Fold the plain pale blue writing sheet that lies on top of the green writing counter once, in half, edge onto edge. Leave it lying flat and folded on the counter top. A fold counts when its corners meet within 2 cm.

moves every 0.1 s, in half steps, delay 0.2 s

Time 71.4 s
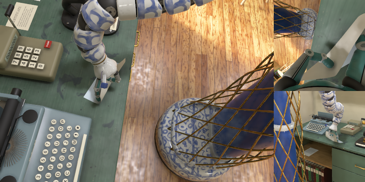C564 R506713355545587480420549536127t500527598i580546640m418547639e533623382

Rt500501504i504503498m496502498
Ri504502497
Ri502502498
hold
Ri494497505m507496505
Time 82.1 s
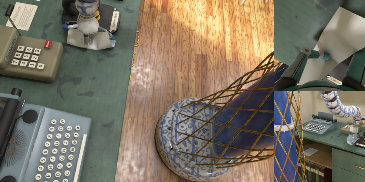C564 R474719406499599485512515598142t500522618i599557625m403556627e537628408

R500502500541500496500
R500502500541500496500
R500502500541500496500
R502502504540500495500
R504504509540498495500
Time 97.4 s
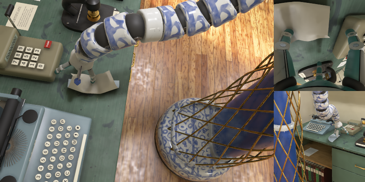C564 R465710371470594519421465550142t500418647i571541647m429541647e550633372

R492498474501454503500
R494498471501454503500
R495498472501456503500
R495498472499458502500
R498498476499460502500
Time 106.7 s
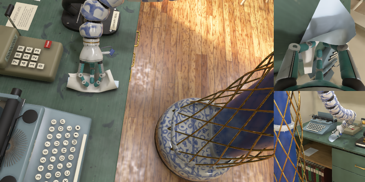C564 R481712357502573432503432427024t500480646i517510646m483510647e540633409

R501506503
R500504504
hold
hold
hold
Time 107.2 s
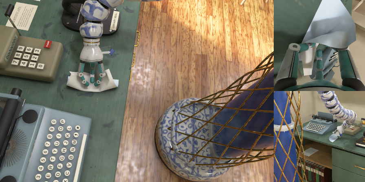C564 R481714358503573432503432427024t500480646i517510646m483510647e539633410

hold
R502502497506500501500t500504500i496498500m504498500
R502502497512500500500
R501502494518500501500t500502500i499499500m502499500
R502502492522500501500t500505498i493496496m508496496
R501502489527500501500t500499500i500499500m501499500
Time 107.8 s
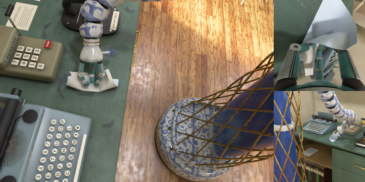C564 R481714358502576435503435424017t500483646i514508646m485508647e540633408

R501500487531500502500t500505498i493496497m507496497
R503502483533500503500t500509496i489494494m511494494
R505504482534500501500t500512494i486492491m514492491
R504502481536500502500t500496502i506504503m494503503
R501500482537500503500t500493504
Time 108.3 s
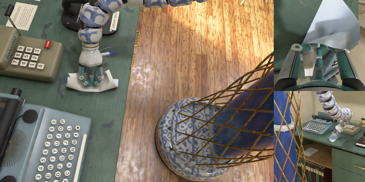C564 R481715357502587450503450413000t500490643i506503642m494503643e542633399

R501502482538500501500
R501502482538502501500i503502502
R501500482538500501500
R501500482537500503500
R501500482536500502500
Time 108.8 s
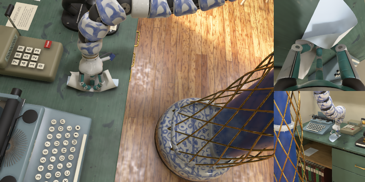C564 R481716354501596473504473404014t500484647i513508646m487507646e543631387

R500500484535500504500
R501502487533500503500
R502502488531500502500
R503504490527500501500
R503502490522500501500
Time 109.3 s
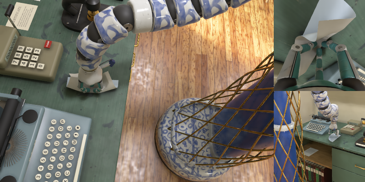C564 R481717352500600496504496400014t500484647i513508646m487507646e542628374

R502500492516500500500
R500498493509500500500
hold
hold
R501498498
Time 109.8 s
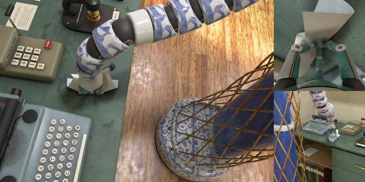C564 R481717351499600508504508400014t500484647i513508646m487507646e541626367

hold
hold
R501500498504500500500
R501502498506500501500
R502504497509500500500
R504504498509500500500
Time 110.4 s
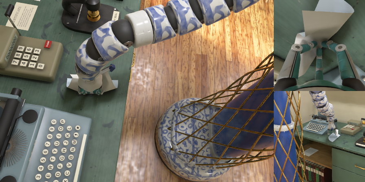C564 R481717351499599510504510401014t500484647i513508646m487507646e541626366

hold
hold
hold
hold
Ri501500501
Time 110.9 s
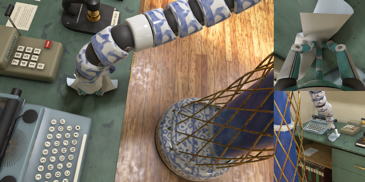C564 R481718351499599514504514401014t500484647i513508647m487507647e540625363

hold
Rm500501501
R502502501
Ri502500501m500501500
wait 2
Rt500489499
Rt500486501
Rt500485501
Rt500482501
Rt500483500
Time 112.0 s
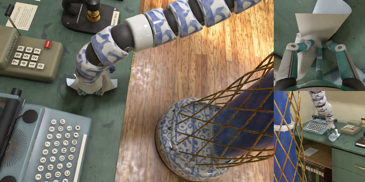C564 R481718351499599514504514401023t500471647i513508646m487508646e540625363

Rt500483499
Rt500486499
hold
hold
hold
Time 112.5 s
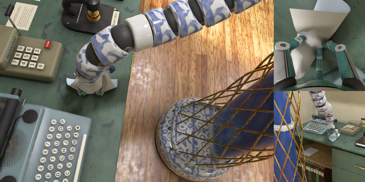C564 R481718351499599514504514401039t500447647i513508646m487508646e540625363

hold
R502502501491500500500
R502500501482500499500
R502500504475500500500
R502500504475500500500
R501498503477500501500
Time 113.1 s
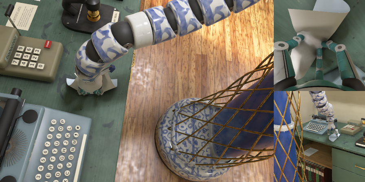C564 R481718351500600507504507400040t500446647i513507646m487508646e541627368

R498496499481500501500
R498496499
R500498500493500500500
hold
hold
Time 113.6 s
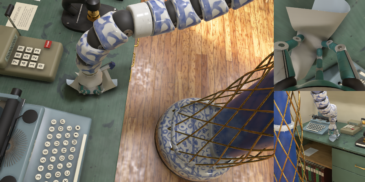C564 R481718351500600496504496400040t500446647i514507647m487508646e542629374

hold
R502500501496500500500
R502498501491500500500
hold
hold
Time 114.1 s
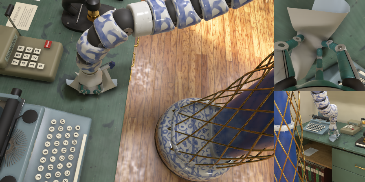C564 R481717351500600493504493400041t500446647i514507647m487508646e542629376

hold
hold
Rt500511500
Rt500513500
hold
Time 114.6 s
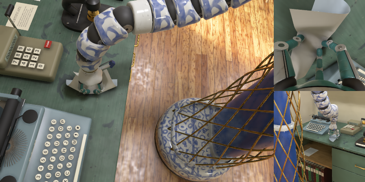C564 R481717351500600492504492400039t500448647i514507647m487508646e542629377

hold
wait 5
R503504499497500501500
hold
R503506499
R501506498498500499500
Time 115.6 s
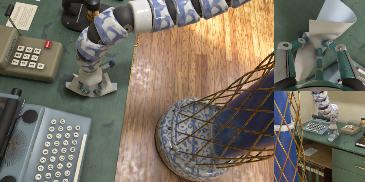C564 R481717351500600491504491400032t500459646i514507647m487508646e542629377

Rt500500501
hold
Rt500499502
hold
Ri506504499m492504500
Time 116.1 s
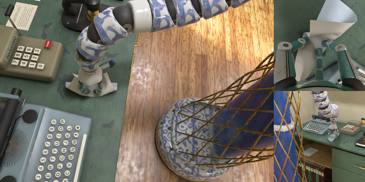C564 R481717352500600491503491400032t500459647i514507647m487508646e542629377

Rt500498501m493503499
Rt500498500i506504499m493504499
Rt500497499i508505499m491505500
Ri509505500m490506501
Rt500497499i510506500m489506501
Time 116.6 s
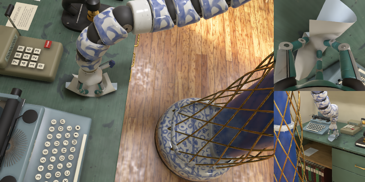C564 R481717351500600491503491400043t500459647i521512646m479512645e542629377

R503504499t500498500i510506501m490506501
Rt500499501
Rt500499502
Rt500500504m498501500
hold
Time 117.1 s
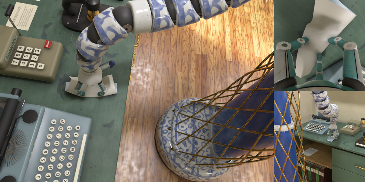C564 R481717351500600491504491400062t500459646i533519647m467519647e542629377

Rt500500503
Rt500499501
Rt500498499
Rt500497497
Rt500497496
Rt500497496
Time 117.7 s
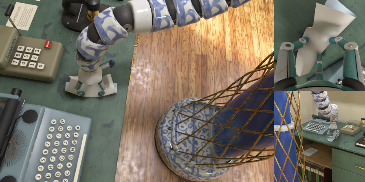C564 R481717352500600491503491400062t500459647i534519647m467519647e542629377

Rt500497499
Rt500499502
Rt500500503
hold
Rt500501503
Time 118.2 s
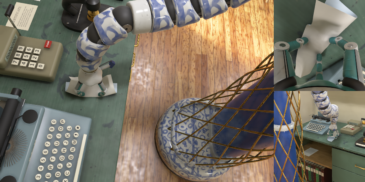C564 R481718351500600490504490401063t500458644i534519647m467519646e542629377

Rt500502504
hold
hold
Rt500499501
Rt500498498
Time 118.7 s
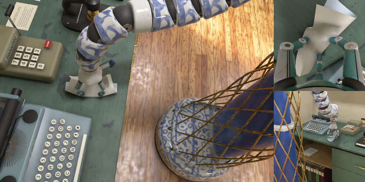C564 R481717352500600491503491400062t500460649i534519647m466520646e542629377

R503510495502500501500t500496496
R503508495504500500500t500494495
Rt500495496
Rt500499500
R502498501502500501500t500502503
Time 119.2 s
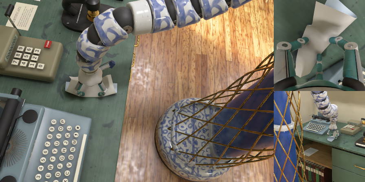C564 R481718351500600493504493400064t500457644i534519647m466519646e542629375

Rt500503503
hold
R501502498
hold
hold
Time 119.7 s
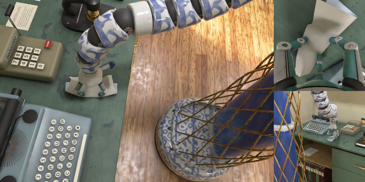C564 R481718351500600494504494400064t500458646i534519647m466520646e542629375

hold
Rt500512501
Rt500514501
Rt500514500
hold
hold
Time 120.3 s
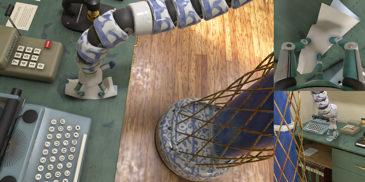C564 R481718351499600495504495400056t500470647i534519647m466520646e542629375

hold
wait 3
Ri515509501m485509501
hold
Ri515509500m485509500
Ri515509499m485508499
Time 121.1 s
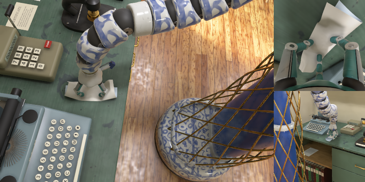C564 R481718351500600494504494400066t500474646i542525648m457525648e542629375

Ri512507499
hold
hold
hold
hold
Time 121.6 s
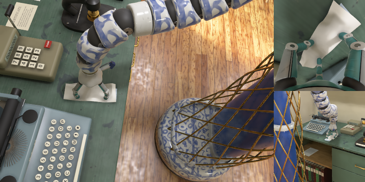C564 R481718351499600494504494400086t500475646i557534647m446531647e542629375

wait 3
R501502498
hold
hold
Rt500497502
Rt500495503
Rt500507503
hold
Rt500508503
Rt500508502
Rt500510500
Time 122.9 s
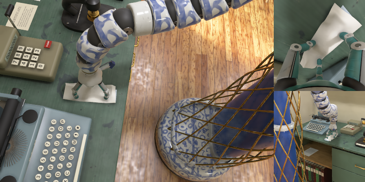C564 R481717352499600495503495400084t500482648i558534647m443533647e542629375

R505508496t500514496
Rt500511494
Rt500500497
Rt500494499
Rt500492502
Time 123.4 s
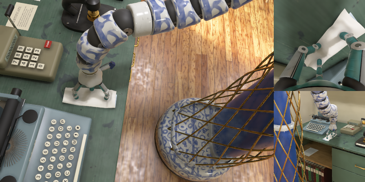C564 R481718351500600494504494400074t500498644i558534647m442533647e542629375

Rt500494502
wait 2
Ri503501501m496502501
Ri509505498m492505498
Ri509505498m491505498
Ri509505498m492505498
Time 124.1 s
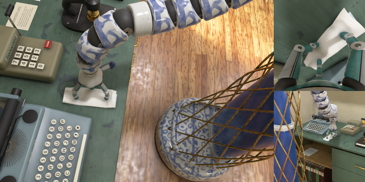C564 R481718351500600494504494400084t500491645i561535647m439535647e542629375

Ri507504498m494504499
Ri506503498m495503499
Ri506503498m495503499
Rm495503499
Ri504502499m495503499
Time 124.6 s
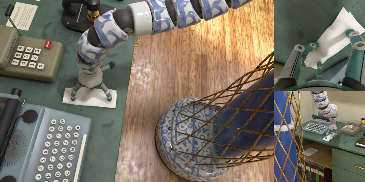C564 R481718351500600494504494400100t500491645i572542644m429541645e542629375

Ri504502499m495503498
Ri504502499m495503498
Ri504502499m495503498
hold
Rt500497501
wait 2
R502502497513500501500
R500502496525500500500t500499501
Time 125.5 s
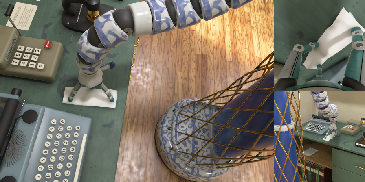C564 R481718351500600494504494400114t500490645i580546642m419547642e542629375

R501502494530500501500t500500501
R500500491528500500500t500501500
R500498491520500502500
R501498494t500500499
Rt500498501
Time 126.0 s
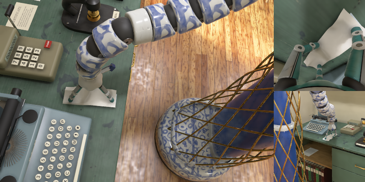C564 R481719352500600507503507400113t500492645i580546642m419547641e541627368

Rt500497502
Ri499500500
hold
hold
R501490498
R501476498
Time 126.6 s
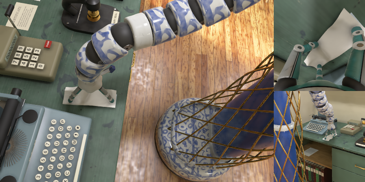C564 R481718351499599512503512401116t500489647i581546641m419547641e540626365

R497460501500500500500
R493450505496500500500
R482446511491500500500
R473450515489500499500
R472460516489500499500
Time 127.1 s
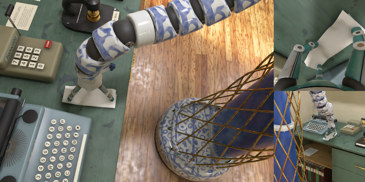C564 R480712352499599511503511401115t500489647i581546641m419547641e541625368

hold
R491486504
hold
hold
hold
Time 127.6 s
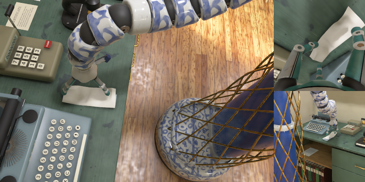C564 R476707354500600505503505400115t500489647i581546641m419547641e538623371

R494492503497500501500
R487488511493500500500
R481484512491500500500
R484486512491500500500
R489490507
